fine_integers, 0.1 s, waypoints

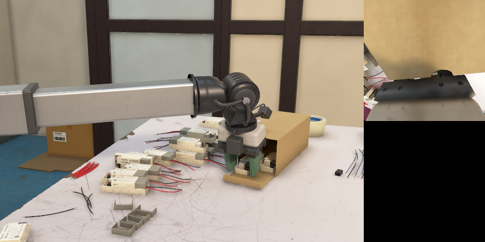R 1007 -322 24, 19 12 -97, 51 -86 0, 46. Camera 457 -1039 368, 46 85 -26, 88 -48 0
100731,-32209,2362,-29516,-8057,-3362,4627

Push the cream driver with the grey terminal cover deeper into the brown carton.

99892,-32663,2545,-27707,-7508,-8246,4627
